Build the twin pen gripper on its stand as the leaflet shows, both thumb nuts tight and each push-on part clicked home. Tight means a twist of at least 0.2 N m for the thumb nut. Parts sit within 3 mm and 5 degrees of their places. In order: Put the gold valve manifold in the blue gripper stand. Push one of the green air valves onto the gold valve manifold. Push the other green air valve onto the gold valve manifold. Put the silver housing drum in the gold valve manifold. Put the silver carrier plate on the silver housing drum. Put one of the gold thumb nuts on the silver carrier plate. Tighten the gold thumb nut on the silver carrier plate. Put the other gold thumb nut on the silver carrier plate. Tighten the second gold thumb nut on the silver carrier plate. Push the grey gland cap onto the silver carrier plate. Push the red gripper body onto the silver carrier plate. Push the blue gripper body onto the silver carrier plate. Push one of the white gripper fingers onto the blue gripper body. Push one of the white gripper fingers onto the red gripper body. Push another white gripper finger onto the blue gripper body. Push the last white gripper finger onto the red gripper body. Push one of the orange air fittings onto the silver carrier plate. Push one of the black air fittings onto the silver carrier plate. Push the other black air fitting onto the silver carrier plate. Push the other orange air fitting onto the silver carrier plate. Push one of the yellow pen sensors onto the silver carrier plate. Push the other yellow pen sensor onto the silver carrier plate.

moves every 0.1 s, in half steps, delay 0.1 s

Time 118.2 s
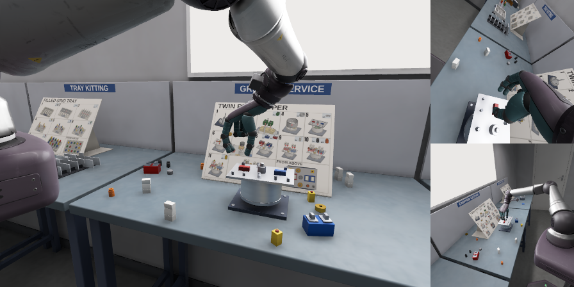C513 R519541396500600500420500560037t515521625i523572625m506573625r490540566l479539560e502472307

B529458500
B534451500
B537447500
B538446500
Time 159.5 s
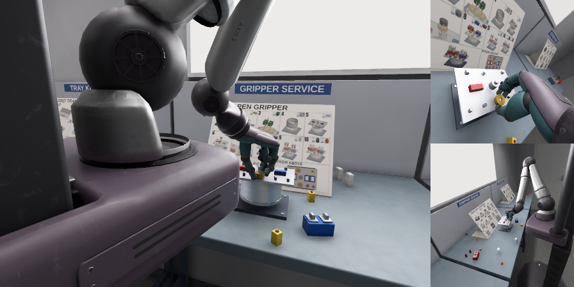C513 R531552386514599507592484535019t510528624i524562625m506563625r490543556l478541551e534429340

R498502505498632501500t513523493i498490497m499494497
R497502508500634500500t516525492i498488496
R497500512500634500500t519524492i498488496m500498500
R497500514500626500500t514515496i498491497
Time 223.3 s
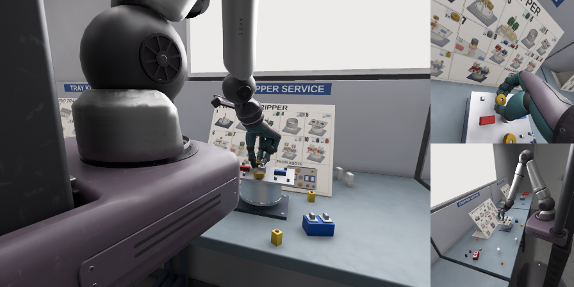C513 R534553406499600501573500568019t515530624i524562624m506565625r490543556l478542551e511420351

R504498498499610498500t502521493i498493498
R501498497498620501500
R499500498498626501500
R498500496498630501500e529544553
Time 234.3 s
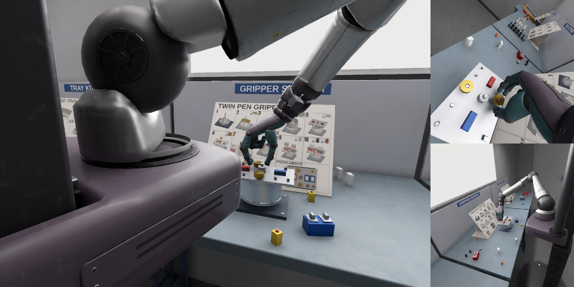C513 R534551406501600500405500531032t515523624i524570626m506570625r490540566l479539560e559458323

R498504501498368501500t500505500i500494500m500495500
R498504501498368501500
R498502501498390501500t500505500i500493500m500495500
R498500501497432499500t500504500i500493500m500495500
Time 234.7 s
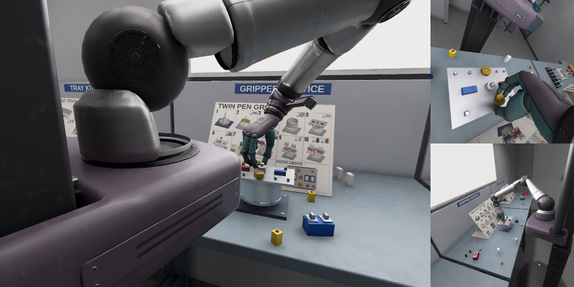C513 R534552406500600501415500447023t515527624i524565626m506566625r490540566l479539560e559465341

Rt500501500i499498500m500499500
Rt501512497i498493498m500495498r500500499l500500499
Rt502523492i497488495m500491495r500500497l501500497
Rt503531487i498483493m500487493
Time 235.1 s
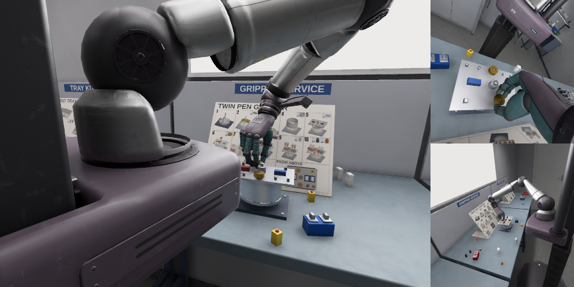C513 R534552406500600500428500431020t515529624i524563626m506564625r490540565l479539559e557466348

R499498498t503529488m500487494r500500497l501501497
Rt503522492i498486495m500489496r500500497l501501497
Rt502520493i497488496m499490496
Rt502521493r500500497l500500498
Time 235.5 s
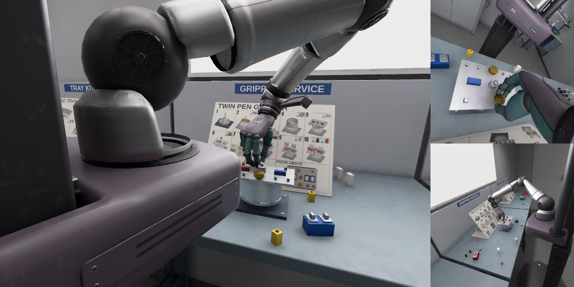C513 R534552406500600499428500431018t515530624i525562625m507563625r490540561l479540555e557466348

Rm499490496r500501497l500500498
hold
Rt503521493r500501498l500501498
hold
hold
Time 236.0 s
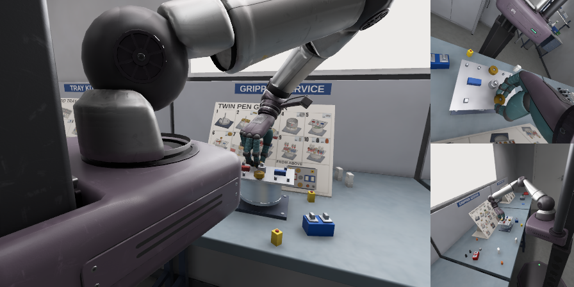C513 R534552406500600500428500431018t515530624i524563625m506563625r490541557l479541552e557466348

Rr500501499l500501499
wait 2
R497498497502544499500r499501499
R497498497502588499500
R498498496501624502500t502523492i497487495e521484402
R499498498501634502500t502522493i497488496m500491497
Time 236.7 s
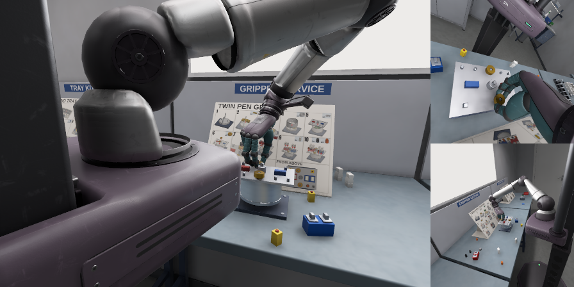C513 R534552406501600500420501440018t515529624i524563625m506563625r490542556l478542551e558465344

R499498498501636502500t503525491i497486495m500490496
R499498498500636500500t503528490i498485495m500488496
R497498499502636499500t504530488i498483494m500487495
R497498499502636499500
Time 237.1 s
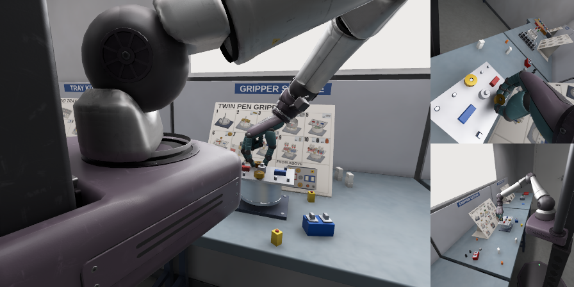C513 R534552406500600499403501523018t515529624i524562625m506563625r490543556l478542551e559459326

R497498499503636501500m500487494
R497498499503636501500
R496498500502636499500
R495498498500634500500
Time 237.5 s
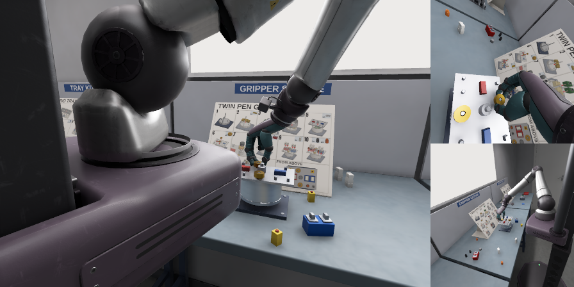C513 R534552406500600499449500586018t515529624i525561625m506562625r490543556l478542551e551444317

R496498500500626500500
R497498499501618497500
R497498499501610497500e365434627
R497496499500606496500
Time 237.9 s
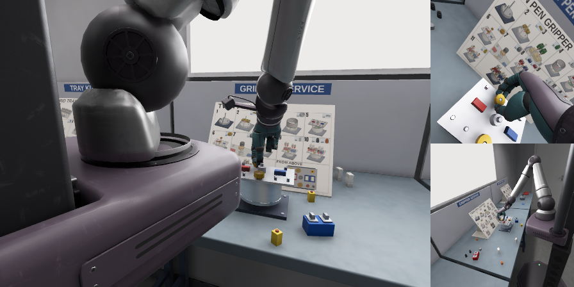C513 R534553406498600499514501599018t514529624i525561625m506563625r490543556l478542551e532426333

R499496498499602498500e385474602
R499496498499592498500
R499498498499582498500t508531487
R499498498499576498500
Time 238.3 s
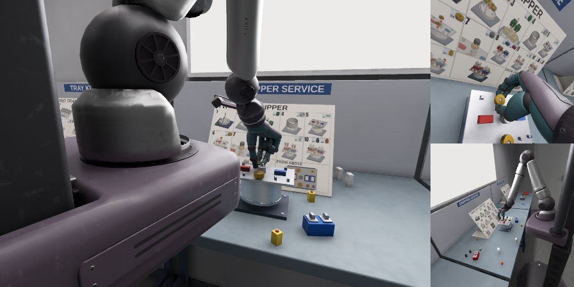C513 R534552406499600501574500567018t512529624i525561625m507563625r490543556l478542551e512420351

R497498499497574499500
R497498499497572499500
R499498498498572501500
R500498496500572500500t509530488m499484493
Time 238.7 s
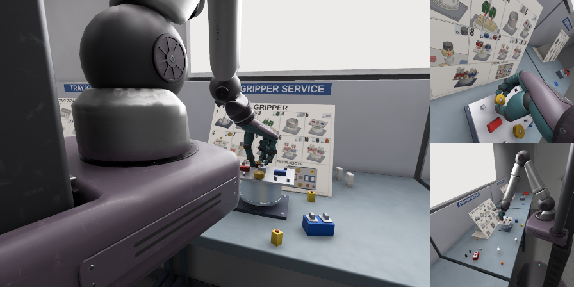C513 R534552407500600500596500529017t513530624i525560625m507564625r490543556l478542551e505421359

R500498496500572500500
R500498496500572500500
R498498496498570501500t510525491i496488496m499487495
R498498496498552501500t504510498i498496499m499495498
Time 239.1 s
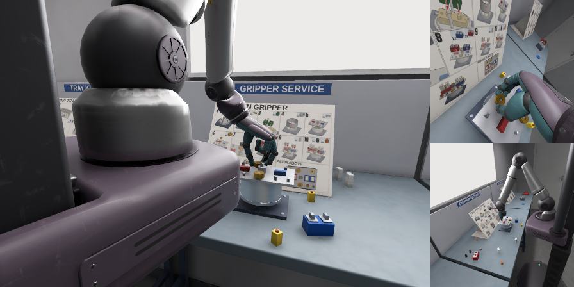C513 R534552406500600501599500487017t511530624i526560625m507564625r490543556l478542551e505423364

R498498496498530501500t501499500i500501500m500501500
Rt502497500i501503500m500502500
Rt502495500i500505500m500504500
Rt504493500i500509499m500506499r500498503l500499501
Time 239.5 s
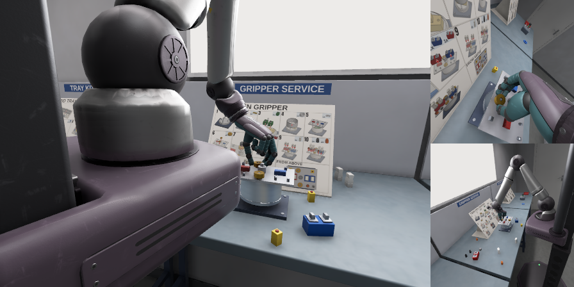C513 R534552406500600500593500464021t510529624i526563626m507567626r490543556l478542551e506426367

Ri498508499m500504499r500498506l501498505
Rt503498501i498505500m500501500r500498506l500499504
Ri498501500r500500503l500499503
Rr500500502l500500502
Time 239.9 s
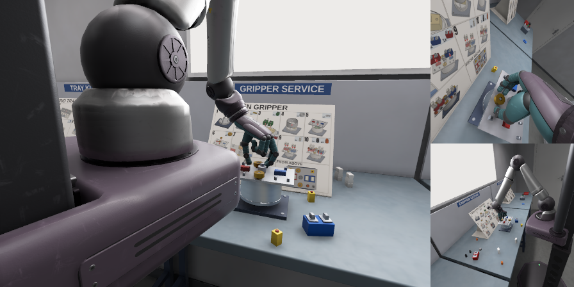C513 R534552406500600500593500464034t513522624i525571625m507572625r490541560l478540554e506426367

Ri500499500r500500502
R503500497r500499503l501500502
Rr500500502
Rr500500502l500500502
Rl500500502
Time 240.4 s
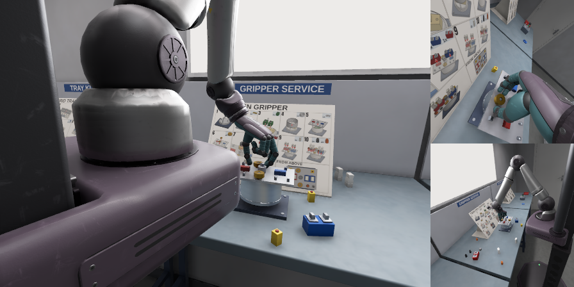C513 R534552406500600500593500464033t514523625i524571625m507571626r490540565l479540557e506426367

hold
hold
R501496497502458499500
R501494497502416499500
R500494496500384500500
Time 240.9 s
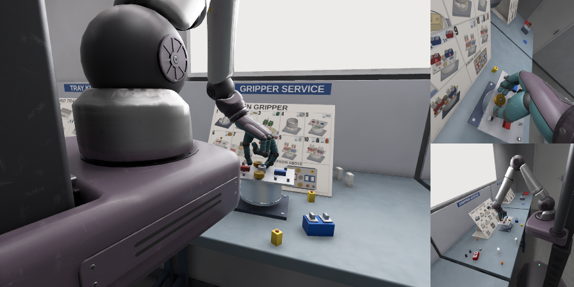C513 R534553406500600500593500464033t514523625i524571625m507571626r490540566l478540559e506425367

R498494496500380500500
R498496496500384500500e514476442
R498496494501392502500e543486434
R495496493501396502500
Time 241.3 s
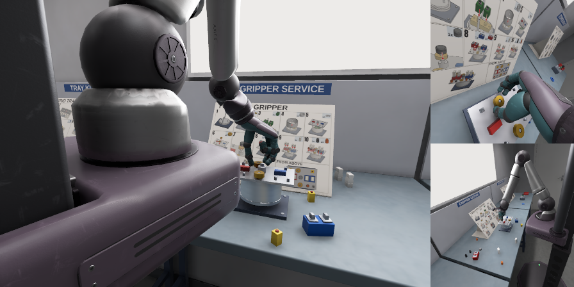C513 R535552407501600500596499527033t514523625i524571625m507571626r490540566l478540559e505420358

R498494494500398500500e582502417
R497496497500398500500
R498498496501398502500
R500500496501396502500
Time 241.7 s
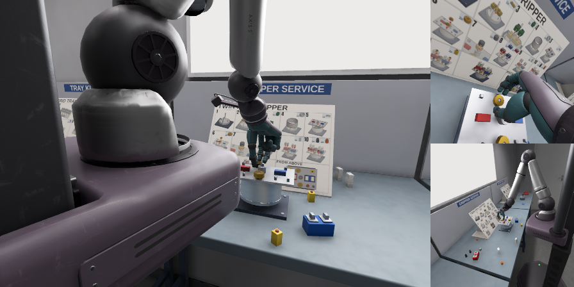C513 R534551406500600499557501582033t515523625i524571625m507571626r490540566l478540559e517420345

R500500496503392501500
R503500497503384501500
R506500498503376501500e632622387
R507500497503372501500
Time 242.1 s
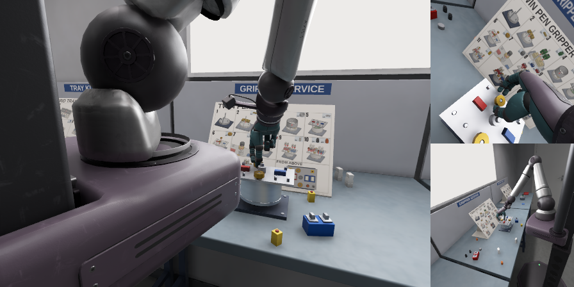C513 R533552406500600499497501600031t516525625i524571625m507571626r490540566l478540559e538430325

R506502498503370501500t499497500
R502502499503368501500
R502502499501382502500t500506500i500496501m500494500
R500500500501420502500t500506500
